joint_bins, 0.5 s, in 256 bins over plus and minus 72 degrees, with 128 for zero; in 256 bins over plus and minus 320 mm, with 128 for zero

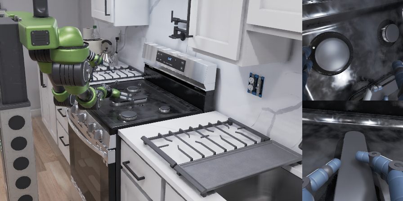R joints -59 48 38 -44 -25 144, 625 390 13, 94 -4 -34, 2 -99 17, 34, tips 0 -28 145, 12 13 143, -12 34 147. L joints 52 27 111 50 -92 125, 521 598 120, 42 16 -89, 86 -37 34, 126, tips 0 75 145, 12 -74 147, -12 -74 147. Torso joints 561. Base. Camera -262 -1457 725, 46 82 -34, 88 -48 3

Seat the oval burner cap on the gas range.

127 127 130 127 127 129 38 128 128 128 128 128 128 128 128 128 128 128 128 128 128 128 255 128 128 128 128 128 128 128 128 128 128 128 128 128
